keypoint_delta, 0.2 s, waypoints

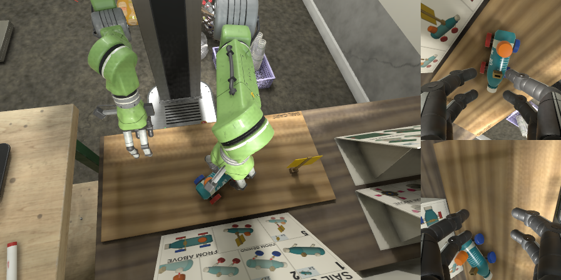R -167 578 244, 6 94 -34, -13 34 93, 60, tips 18 -38 147, 18 38 146, -18 38 146, -18 -38 147. L 74 543 154, 4 100 2, -77 2 63, 39, tips 18 28 146, 18 -28 146, -18 -27 147, -18 27 147. Base. Camera 740, 4 91 41, 100 -5 0

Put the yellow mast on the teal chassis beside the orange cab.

R501500500499498496498501504t500500500i500500500m500500500r500500500 L546503508513500517507499497t500500500i500499500m500499500r500501500 B500500500
